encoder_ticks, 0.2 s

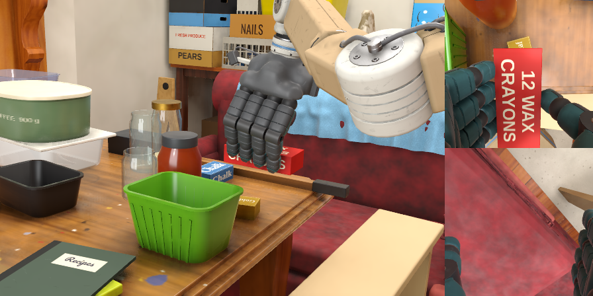R joints 56 16 63 19 -116 -80, 662 -241 144, 0 0 -100, 0 100 0, 156, tips 0 -96 181, 43 93 184, 14 93 184, -14 93 184, -43 93 184. L joints 23 62 88 -127 102 -40, 518 583 151, 14 14 -98, 73 -68 1, 53, tips 0 40 179, 43 -39 183, 14 -39 183, -14 -39 183, -43 -39 183. Torso joints 477. Camera -378 856 388, 95 -20 -25, -20 -98 3
2690,2235,2765,2261,726,1134,156,0,-96,181,43,93,184,14,93,184,-14,93,184,-43,93,184,2313,2750,3046,604,3206,1592,53,0,40,179,43,-39,183,14,-39,183,-14,-39,183,-43,-39,183,477

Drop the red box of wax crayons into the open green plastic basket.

2689,2234,2765,2260,727,1134,156,0,-96,181,43,93,184,14,93,184,-14,93,184,-43,93,184,2233,2855,3049,715,3136,1576,38,0,20,175,43,-29,181,14,-29,181,-14,-29,181,-43,-29,181,477
